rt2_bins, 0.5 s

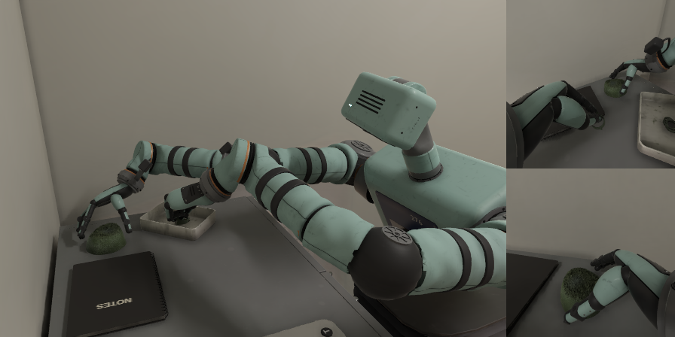R 808 -253 31, 14 65 -74, 98 -21 0, 81, tips 13 -11 103, 18 89 104, 4 89 105. L 670 -126 97, 5 -56 -83, -100 -3 -5, 0, tips 14 -34 104, 14 -45 105, 5 -38 52. Camera 800 597 460, -35 -87 -34, -93 38 0

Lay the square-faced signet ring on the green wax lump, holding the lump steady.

0 129 132 121 128 128 128 0 128 128 128 128 128 128 128 128 128 128 128 128 128 128 128 255 128 128 128 128 128 128 128 128 128
